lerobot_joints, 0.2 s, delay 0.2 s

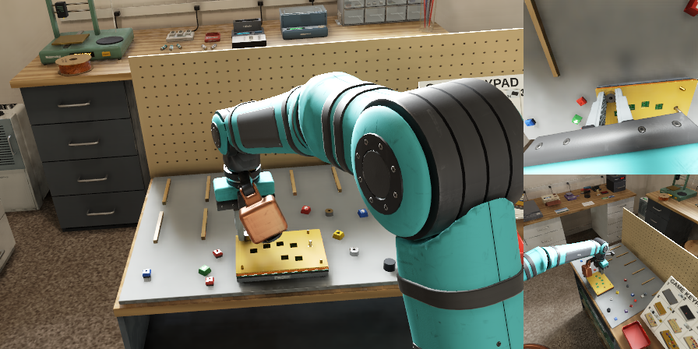R joints 2 17 96 0 66 -167, 806 -25 787, 0 0 -100, -26 -96 0, 17. Base. Camera -30 287 1412, 81 -34 -49, -42 -91 -6
{"j1.pos": 2.0, "j2.pos": 17.5, "j3.pos": 96.2, "j4.pos": 0.3, "j5.pos": 66.0, "j6.pos": -166.8, "grip.pos": 16, "forward.pos": 0.0, "left.pos": 0.0, "turn_left.pos": 0.0}

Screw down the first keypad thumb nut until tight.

{"j1.pos": 1.9, "j2.pos": 17.5, "j3.pos": 96.2, "j4.pos": 0.2, "j5.pos": 65.9, "j6.pos": -132.1, "grip.pos": 13, "forward.pos": -0.2, "left.pos": 0.0, "turn_left.pos": 0.0}
